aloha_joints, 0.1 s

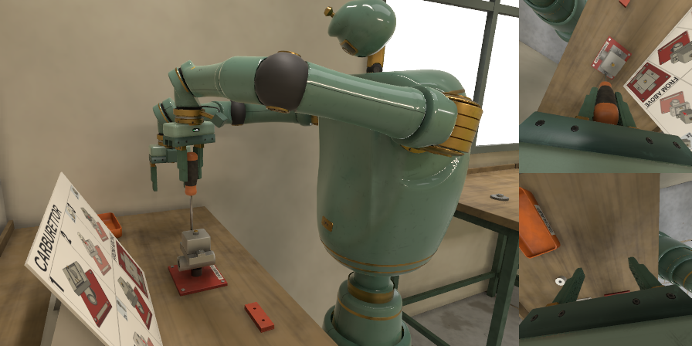R joints 88 43 -83 87 121 -112 -21, 533 -261 158, 1 0 -100, -98 -18 0, 80. L joints 108 2 -96 72 138 -107 45, 491 -33 244, 0 0 -100, 85 52 0, 29. Torso joints 368. Base. Camera 549 777 444, -26 -94 -23, -97 26 3
[1.891, 0.044, -1.683, 1.263, 2.411, -1.869, 0.778, 0.26, 1.543, 0.757, -1.450, 1.510, 2.108, -1.949, -0.373, 0.72, 0.368, 0.000, 0.000, 0.000]

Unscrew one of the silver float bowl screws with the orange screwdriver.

[1.823, 0.042, -1.583, 1.260, 2.366, -1.978, 0.369, 0.00, 1.543, 0.757, -1.450, 1.511, 2.107, -1.949, -0.373, 0.72, 0.368, 0.000, 0.000, 0.000]
